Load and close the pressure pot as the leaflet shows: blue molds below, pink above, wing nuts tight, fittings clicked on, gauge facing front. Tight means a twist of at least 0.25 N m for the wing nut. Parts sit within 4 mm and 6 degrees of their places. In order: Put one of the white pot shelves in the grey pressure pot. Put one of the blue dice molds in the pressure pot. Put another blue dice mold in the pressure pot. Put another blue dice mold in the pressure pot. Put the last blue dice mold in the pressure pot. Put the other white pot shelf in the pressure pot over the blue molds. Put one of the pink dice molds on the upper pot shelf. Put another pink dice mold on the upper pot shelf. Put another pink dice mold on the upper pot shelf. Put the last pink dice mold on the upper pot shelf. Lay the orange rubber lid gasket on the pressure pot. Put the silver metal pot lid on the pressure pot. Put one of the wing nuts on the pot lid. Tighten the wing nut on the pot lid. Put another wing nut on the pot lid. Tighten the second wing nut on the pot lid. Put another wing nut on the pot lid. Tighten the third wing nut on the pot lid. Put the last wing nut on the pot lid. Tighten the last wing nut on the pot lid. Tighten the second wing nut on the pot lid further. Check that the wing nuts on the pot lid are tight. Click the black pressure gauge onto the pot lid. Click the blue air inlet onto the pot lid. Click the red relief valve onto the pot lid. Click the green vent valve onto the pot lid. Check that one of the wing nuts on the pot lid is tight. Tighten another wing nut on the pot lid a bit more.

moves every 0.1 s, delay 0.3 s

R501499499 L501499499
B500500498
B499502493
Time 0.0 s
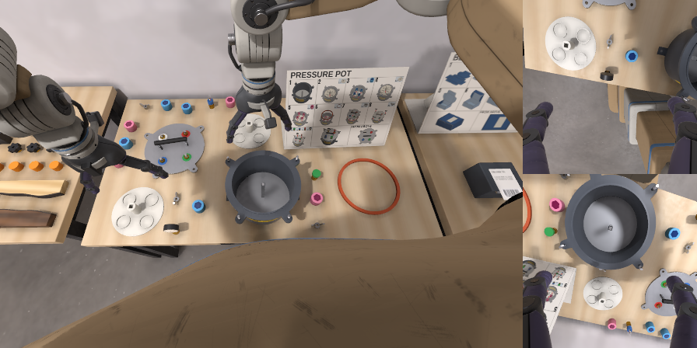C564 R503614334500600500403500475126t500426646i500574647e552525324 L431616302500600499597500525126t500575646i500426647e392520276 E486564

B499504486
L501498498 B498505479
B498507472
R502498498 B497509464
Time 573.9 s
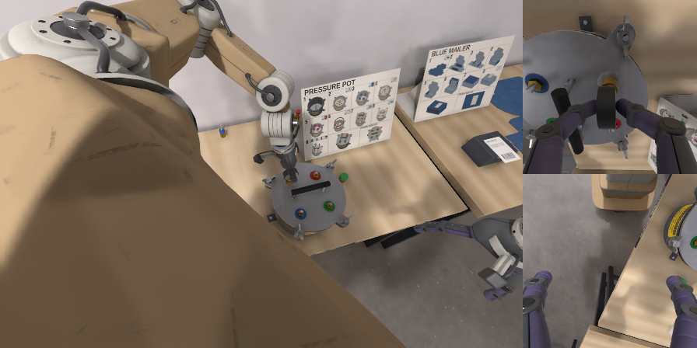C560 R596615269500600500443500582126t500426646i500574647e605533220 L527654341523597502475504597018t500516646i500481647e471556362 E555560

Lt500503500
hold
hold
hold
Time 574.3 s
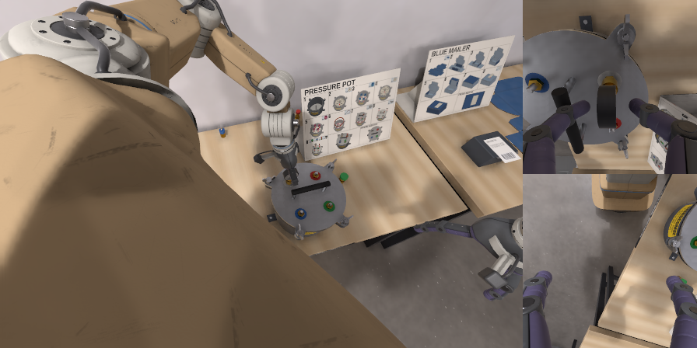C560 R596615269500600500443500582126t500426646i500574647e605533220 L527654341523597502475504597045t500531646i500469647e471556362 E555560

L498493498
L497487497
L495479497
L492475499501499500500
L483476506501494501500
L474479513501490501500
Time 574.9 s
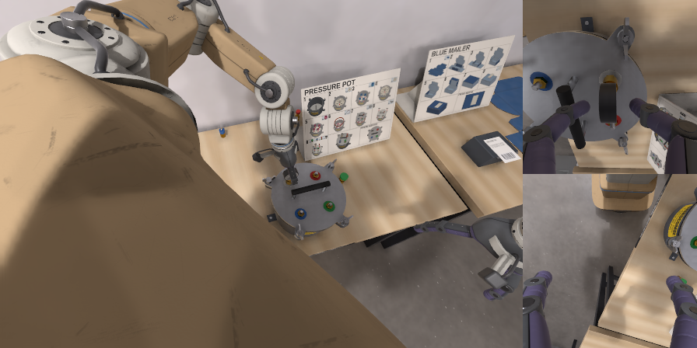C560 R596615269500600500443500582126t500426646i500574647e605533220 L526649340523597502475504597045t500531646i500469647e469553363 E555560

L467485519501487501500
L464490523502485502500
L465495526501484502500
L467498529501484501500
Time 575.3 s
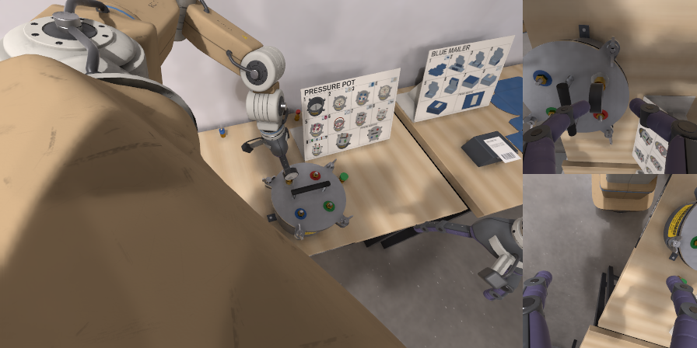C560 R596615270500600500443500582126t500426646i500574647e605533220 L517641345522597505464503593044t500531646i500469647e462549364 E555560

L470502532501484501500
L473505535501484501500
L475507537501484501500
L475507537500484501500
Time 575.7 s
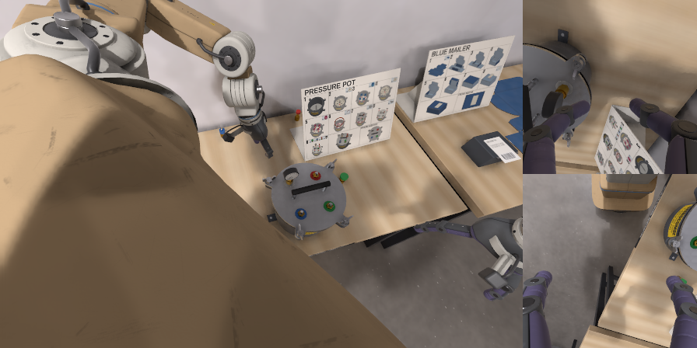C560 R596615269500600500443500582126t500426646i500574647e605533220 L501641359517598512441500581044t500531646i500469647e443544361 E555560

L475507537500484500500
L473507536501484500500
L474506535502485500500
L475506535502484500500
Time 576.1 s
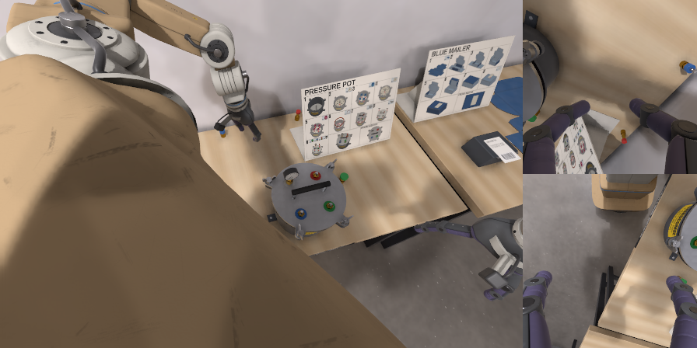C560 R596615269500600500443500582126t500426646i500574647e605533220 L492644374513598515425500566044t500531646i500469647e438543360 E555560

L476506535502484500500
L476506534502484500500
L475506534502485500500e508502503
L474507534502485499500e511504504
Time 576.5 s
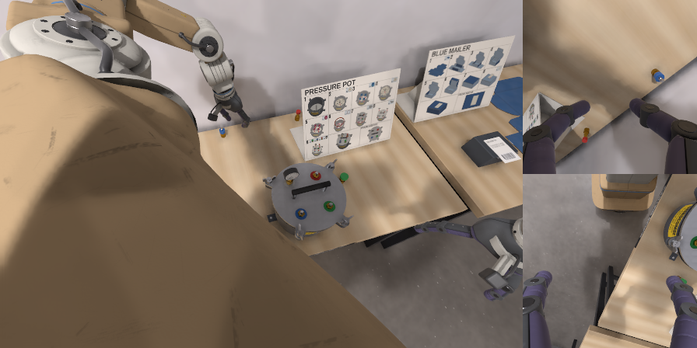C560 R596615269500600500443500582126t500426646i500574647e605533219 L479648392509598520410499544044t500531646i500469647e436544359 E555560

L475507534503485499500
L477507531502486500500
L481505526502488499500
L485503521502490499500
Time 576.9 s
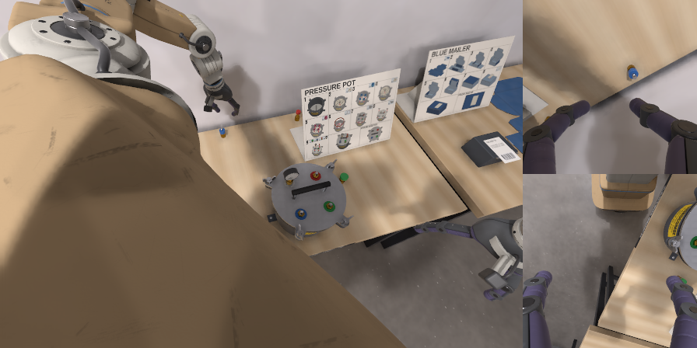C560 R596615269500600500443500582126t500426646i500574647e605534219 L470652406506597523403500525044t500531646i500469647e438545359 E555560

L489502514502493500500
L492501509502496500500
L495499504501498500500
hold
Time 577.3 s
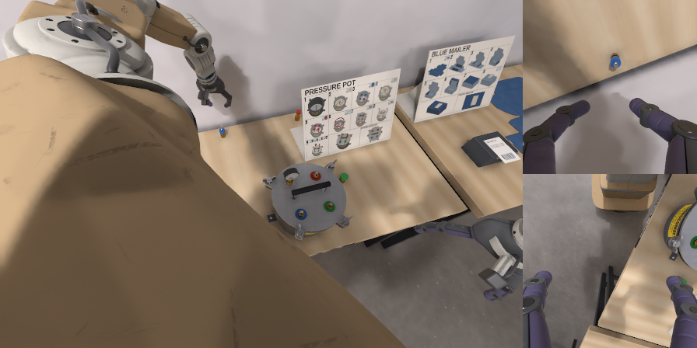C560 R596615269500600500443500582126t500426646i500574647e605534219 L462655418502597525400500508044t500531646i500469647e444550360 E555560

hold
hold
R499500498 L500500498
R499505498e498507503 L500505498e503511500
R500512498e498514503 L500511498e501520499
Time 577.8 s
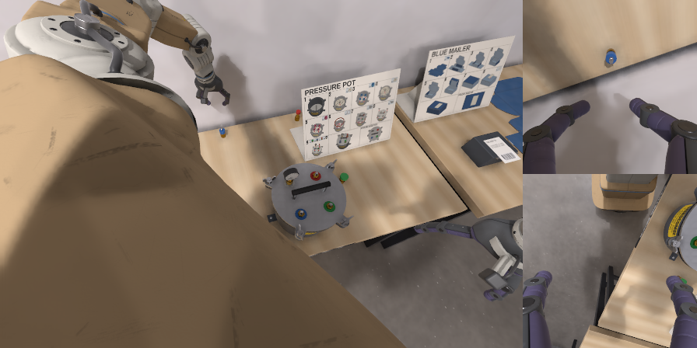C560 R596615269500600500443500582126t500426646i500574647e605534219 L461655420502597526400500506044t500531646i500469647e445550361 E555560

R500518498e498519503 L499517498e501526499
R499523498e498522503 L499522498e503530499
R499525498e498524503 L500523498e504530499
R500521498e498522503 L500520498e503527499
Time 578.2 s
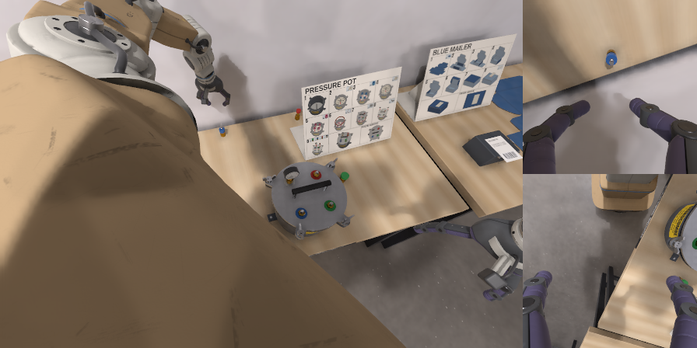C560 R596616269500600500443500582126t500426646i500574647e605535219 L461656420502597526400500506044t500531646i500469647e445553360 E555560

R500519498e498521502 L500518498e502525499
R500518498e498520502 L500518498e502525500
R499520498e498522503 L499520498e502526499
R499521498e498523503 L499520498e502527499
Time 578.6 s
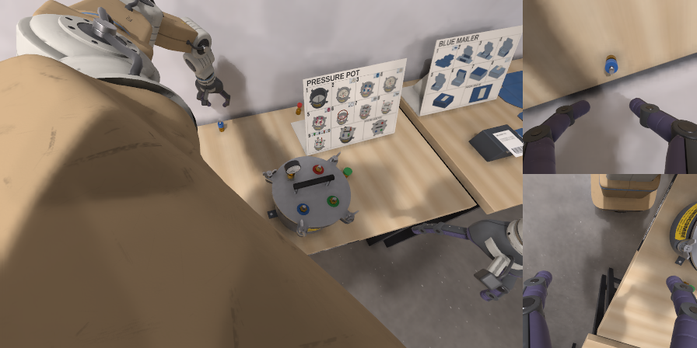C560 R596617269500600500443500582126t500426646i500574647e605536219 L461657420502597526400500506044t500531646i500469647e445556360 E555560

R499520498e498521503 L500518498e502525499
R500518498e498520502 L500517498e502524500
R500519498e499521502 L500519497e502526499
R500520498e498521503 L500520498e502527499
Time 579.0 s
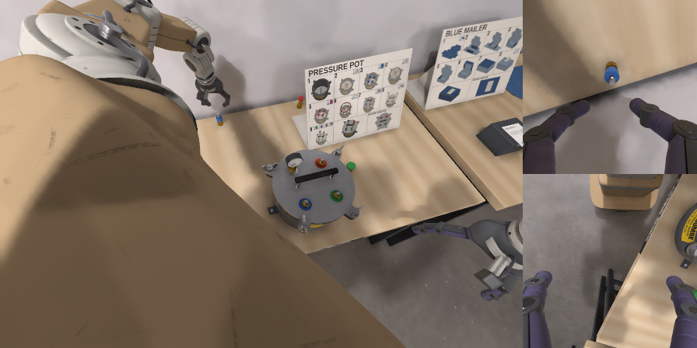C560 R596617269500600500443500582126t500426646i500574647e605536219 L460657420502597526400500506044t500531646i500469647e444556359 E555560

R499518498e498520503 L500517498e501525499
R499511499e499514502 L500509498e498519499
Re499506503 L499502498
hold
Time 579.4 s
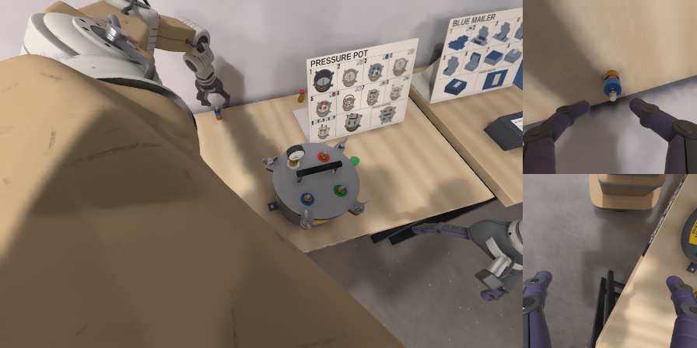C560 R596617269500600500443500582126t500426646i500574647e605535219 L460657420502597526400500506044t500531646i500469647e444556359 E555560

hold
hold
hold
L499501498i500501500
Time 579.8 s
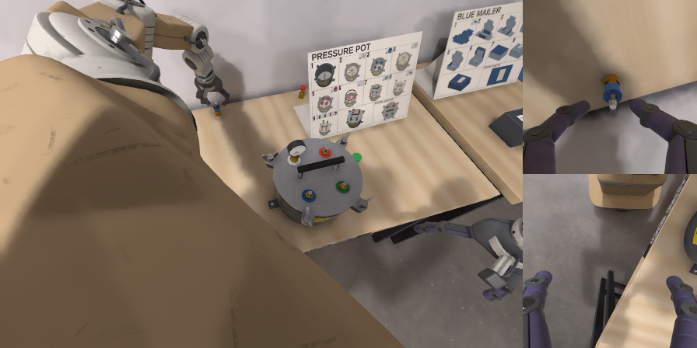C560 R596616269500600500443500582126t500426646i500574647e605534219 L460655420502597526400500506044t500531646i500469647e443556358 E555560

L498503498t500494499i500510498
L497507499t500497500i500503500
L497509500t500491498i500513497
L499510500t500501501i500498501
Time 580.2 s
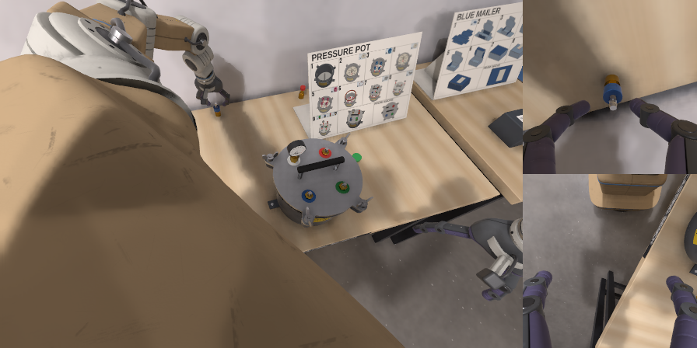C560 R596616269500600500443500582126t500426646i500574647e605534219 L460656420502597526400500506044t500531646i500470647e443557358 E555560

L499510500
L500508500
L500503500
L500500499
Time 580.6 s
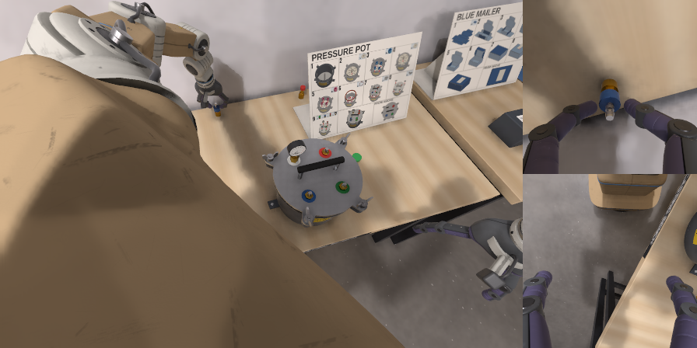C560 R596616269500600500443500582126t500426646i500574647e605534219 L459661420502597526400500506031t500525645i500477646e448562358 E555560

hold
hold
hold
hold
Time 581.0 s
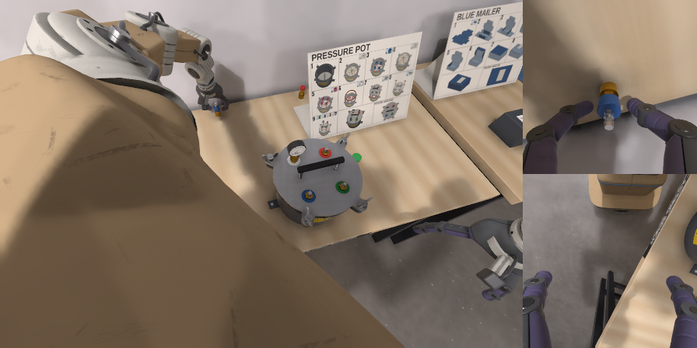C560 R596616269500600500443500582126t500426646i500574647e605534219 L459664421502597526400500506038t500528646i500473647e450564358 E555560

hold
L499497496
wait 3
Lt500494500i500505500
hold
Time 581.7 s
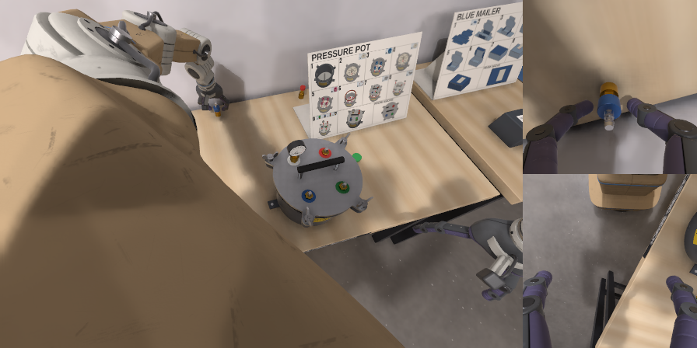C560 R596616269500600500443500582126t500426646i500574647e605534219 L459663421502597526400500506038t500528646i500473647e450563358 E555560

Lt500494500i500505500
Lt500494500i500505500
Lt500494500i500505500
Lt500494500i500505500
Lt500493498i500510497
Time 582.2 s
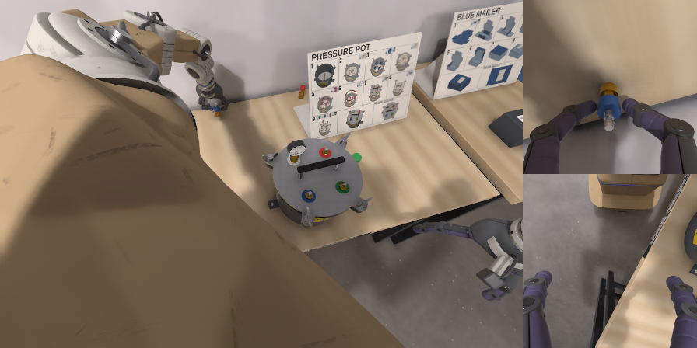C560 R596616269500600500443500582126t500426646i500574647e605534219 L459664421502597526400500506028t500522646i500478647e450563358 E555560

Lt500482491i500527487
Lt500471483i500542474
Lt500469482i500545471
hold
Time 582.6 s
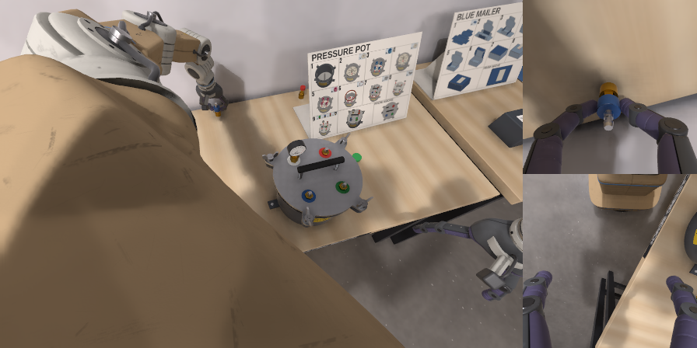C560 R596616269500600500443500582126t500426646i500574647e605534219 L459664421502597526400500506020t500517646i500480647e450563358 E555560

hold
R500497498 L499495497
R500492498e499494502 L500490497e500497500
R499486498e498487502 L500484497e501491499
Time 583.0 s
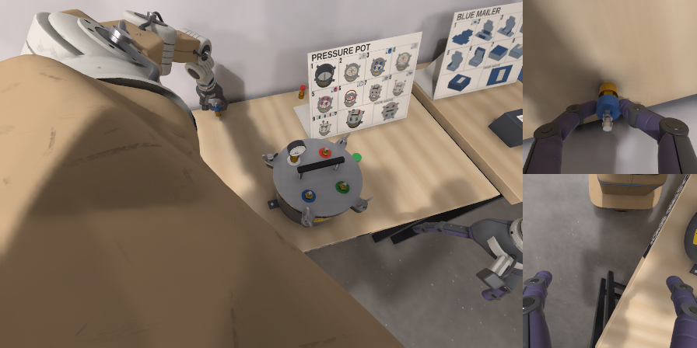C560 R596616269500600500443500582126t500426646i500574647e605534219 L459664421502597526400500506019t500516645i500481646e450563358 E555560

R499479498e498481502 L499478497e502485499
R499474498e498478502 L499473497e500480500
R500475498e498478502 L500473497e500480500
R500478498e498479503 L500476497e502482500
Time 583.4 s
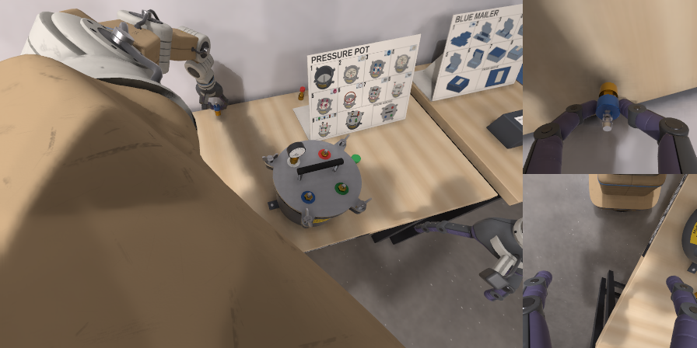C560 R596614269500600500443500582126t500426646i500574647e605533219 L459662421502597526400500506019t500516645i500481646e448563358 E555560

R500480498e498480503 L500478497e503484500
R499481498e498482503 L500479497e504485500
R499480498e498482503 L500479497e504484500
R499481498e498482503 L499479497e504484500
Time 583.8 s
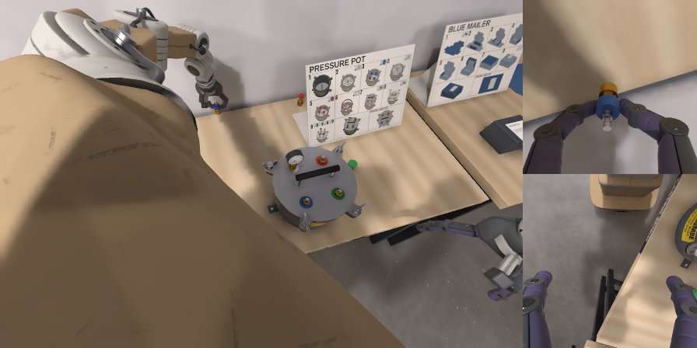C560 R596613269500600500443500582126t500426646i500574647e605532219 L459661421502597526400500506019t500516645i500481646e447562358 E555560

R500480498e498481503 L499478498e504483500
R499482498e498483503 L500481497e505485500
R499482498e498483503 L500481497e505486500
R499481498e498483503 L500479497e504485499
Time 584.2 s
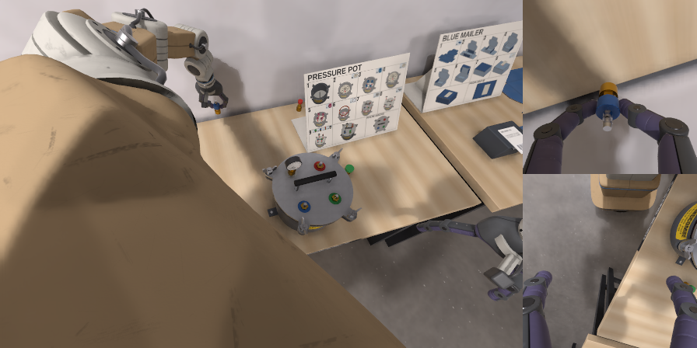C560 R596613269500600500443500582126t500426646i500574647e605532219 L459661421502597526400500506019t500516645i500481646e447563357 E555560

R500480498e498481503 L499478497e504483499
R500481498e498481503 L499479497e505484500
R500484498e498484503 L500483497e508487499
R499491498e498490503 L500490497e510493499
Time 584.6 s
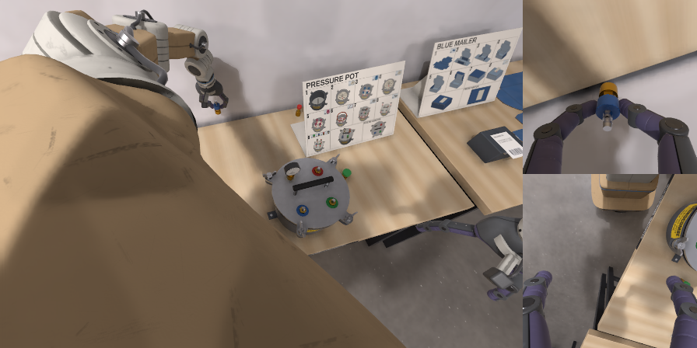C560 R596613269500600500443500582126t500426646i500574647e605534219 L460661421502597526400500506019t500516645i500481646e447565357 E555560

L500495497e508499500
Le504501500
hold
hold
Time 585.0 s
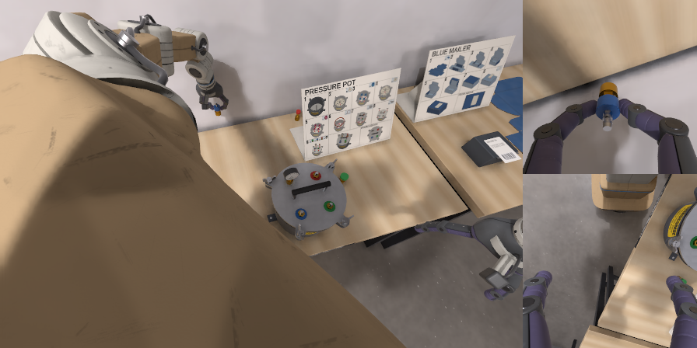C560 R596615269500600500443500582126t500426646i500574647e605534219 L459663421502597526400500506019t500516645i500481646e449565357 E555560

L500497496
L501496492
L503495487
L506495479500502500500
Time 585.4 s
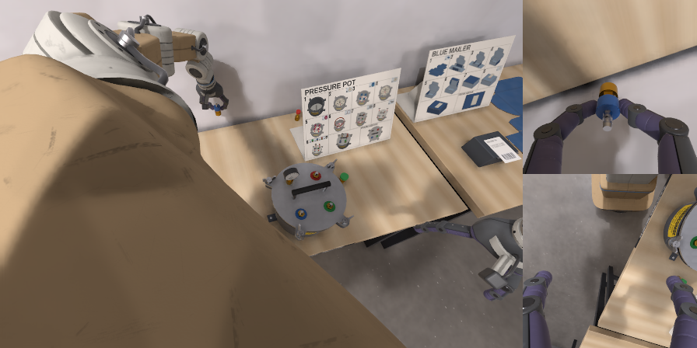C560 R596615269500600500443500582126t500426646i500574647e605533219 L460663421502597526400500506019t500516645i500481646e449565357 E555560

L508494472500503500500
L511493466500504500500
L513491462500504500500
L515490457499504499500
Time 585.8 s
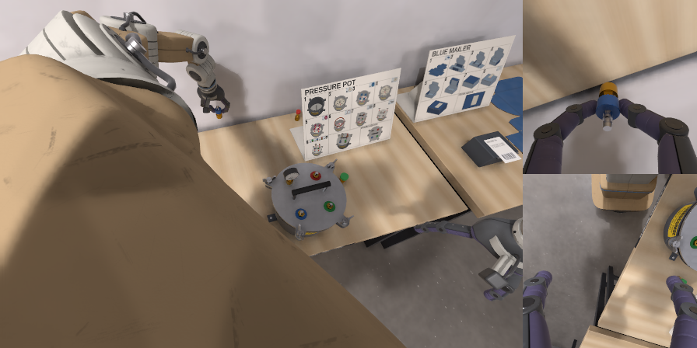C560 R596615269500600500443500582126t500426646i500574647e605533219 L462662413502596526400500509019t500516645i500481646e439562355 E555560

R500498498 L516490457499504499500
L515490458499505500500
L514490458499505500500
L514491457499505499500
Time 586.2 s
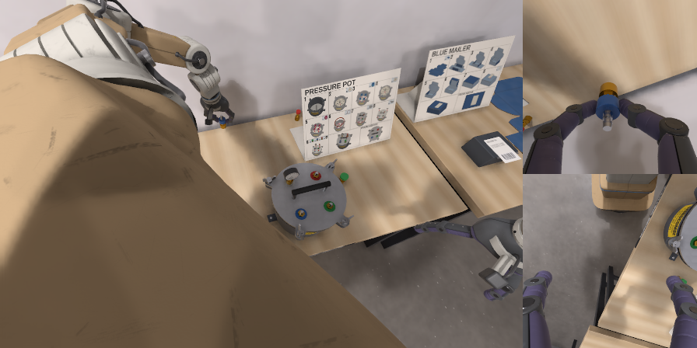C560 R596615269500600500443500582126t500426646i500574647e605533219 L469658397504596526401500514019t500516645i500481646e432554354 E555560

L514492457499504499500
L515493458499504500500
L517493457499505500500
L518493458500505500500
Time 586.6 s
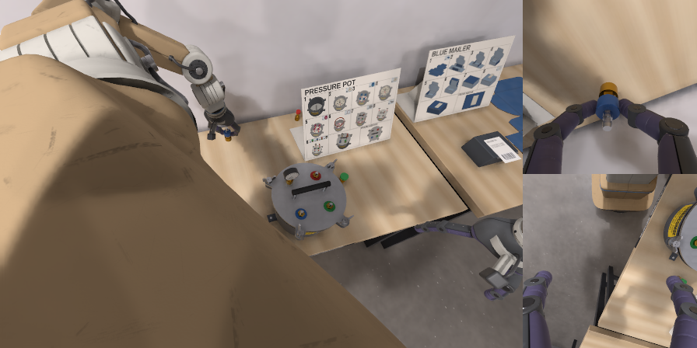C560 R596615269500600500443500582126t500426646i500574647e605533220 L475655379506597525402500521018t500516645i500481646e429550354 E555560

L519493458500506500500
L521492459499507500500t500471484i500545471
L523492459499507500500
L523492461500506499500
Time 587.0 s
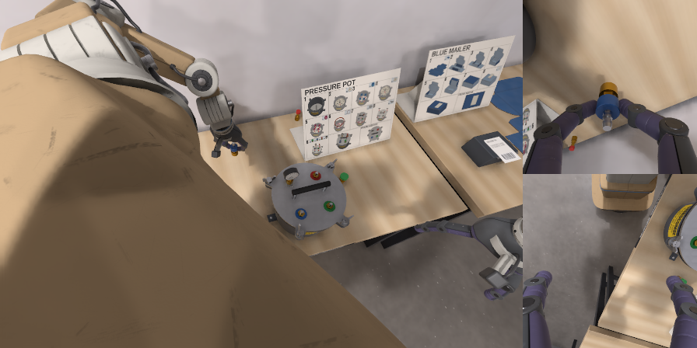C560 R596615270500600500443500582126t500426646i500574647e605533220 L483653361508597524404500529018t500516645i500481646e431555354 E555560

L522493463500506499500e528530499
L519493468500506500500e533523502
L516494474500505500500e538511507
L515494475500504500500e546496514
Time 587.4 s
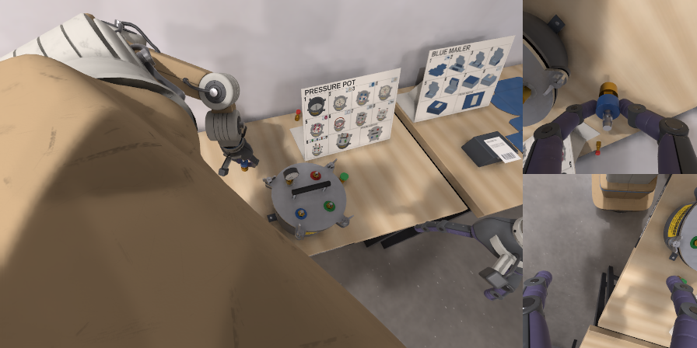C560 R596615270500600500443500582126t500426646i500574647e605533220 L493650344512597523408502538018t500516645i500481646e439567353 E555560

L514494475499504500500e557487517
L515494474500505501500e569482514
L514495473500505501500e575481505
L521494470500504501500e586480494
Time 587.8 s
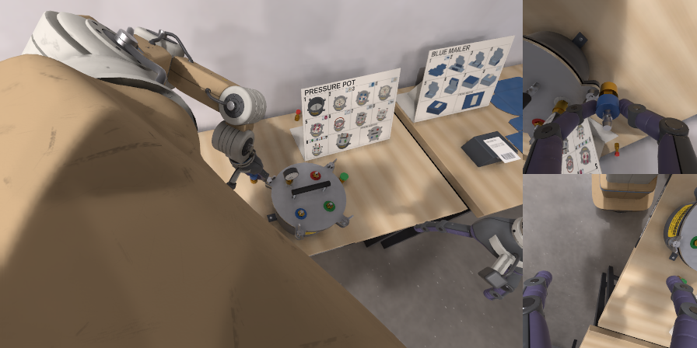C560 R596615270500600500443500582126t500426646i500574647e605533220 L500648333514597521411503545018t500516645i500481646e459568358 E555560

L527495469500504501500e585483481
L534497471e575481474
L538500475500501501500e560479472
L538502479e545479474
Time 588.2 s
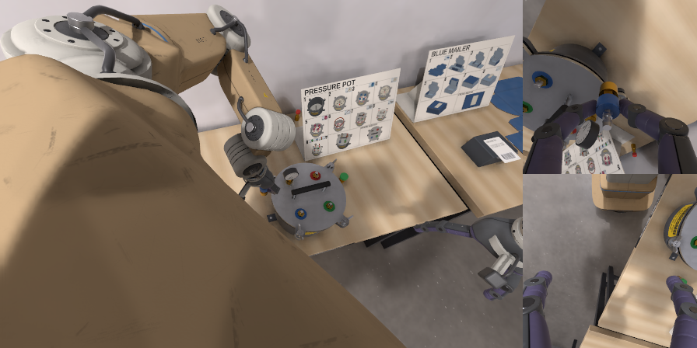C560 R596615270500600500443500582126t500426646i500574647e605533220 L509647322516597521414503551018t500516645i500481646e493561355 E555560

L537504481e533485477
L531507487e516496486
L526510493
L517509498
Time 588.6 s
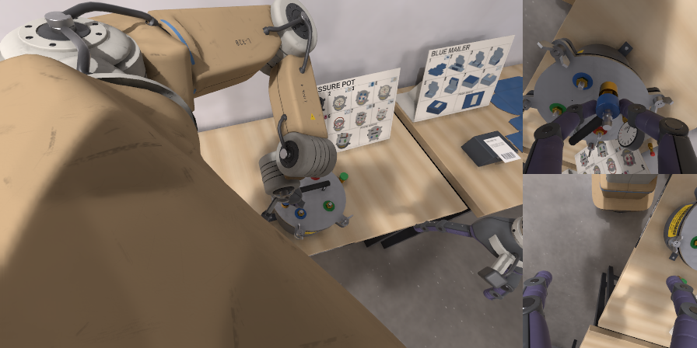C560 R596615270500600500443500582126t500426646i500574647e604533220 L525648314515597521415502552018t500516645i500481646e514553344 E555560

L511507500e496508501
L505503500e495507502
hold
L499498499
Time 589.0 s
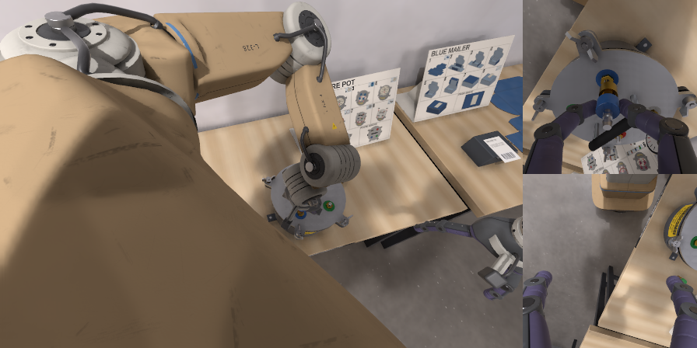C560 R596615270500600500443500582126t500426646i500574647e604533220 L534652312515597521415502552018t500516645i500481646e516555341 E555560

hold
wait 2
L499499499
L499499500
hold
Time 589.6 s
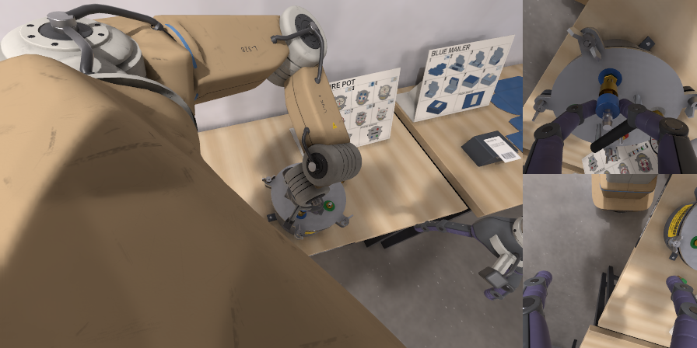C560 R596615270500600500443500582126t500426646i500574647e604533220 L534653312515597521415502552018t500516645i500481646e515556342 E555560

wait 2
L499500499
L499501499
L499503499
L499504499
